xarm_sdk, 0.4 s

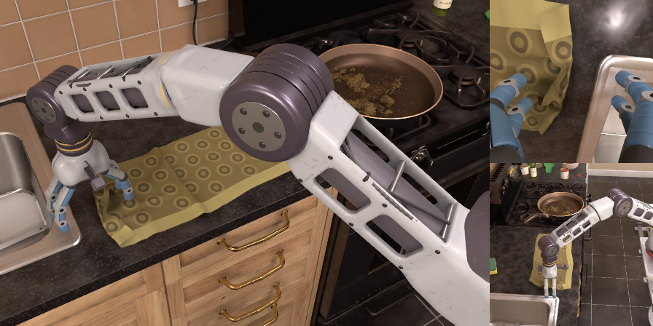R 887 387 44, 0 0 -100, -13 99 0, 112, tips 18 -64 146, 18 64 146, -18 64 147, -18 -64 147. Base. Camera 196 469 772, 62 -37 -69, -50 -87 2
arm.set_servo_cartesian([886.8, 387.5, 43.7, -179.8, 0.1, -172.3])
arm.set_gripper_position(756)
arm.move_thumb(18.4, -64.2, 146.4)
arm.move_index(18.4, 63.9, 146.4)
arm.move_middle(-18.4, 64.3, 146.7)
arm.move_ring(-18.4, -64.5, 146.6)
base.move(0.0, 0.0, 0.0)

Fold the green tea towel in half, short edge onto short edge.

arm.set_servo_cartesian([888.7, 369.0, 77.5, -179.8, 0.2, -159.4])
arm.set_gripper_position(758)
arm.move_middle(-18.4, 64.2, 146.9)
arm.move_ring(-18.4, -64.4, 146.7)
base.move(0.0, -0.2, 0.0)
